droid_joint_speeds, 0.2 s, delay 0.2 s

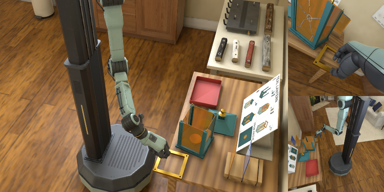R joints 62 1 82 40 -63 -67, 402 -322 70, 10 3 -99, 99 -11 10, 33, tips 19 30 148, 30 82 150, 8 83 149, -13 49 79. Torso joints 798. Base. Camera 619 -1318 1517, -20 68 -71, 96 27 -1

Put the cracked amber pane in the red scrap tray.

[0.00, -0.01, 0.03, -0.01, -0.01, 0.02, 0.71, 0.000, 0.000, 0.000, 0.000, 0.000, 0.000, 0.000, 0.000, 0.000, 0.000, 0.000, 0.000, -0.006, 0.000, 0.000, 0.00]
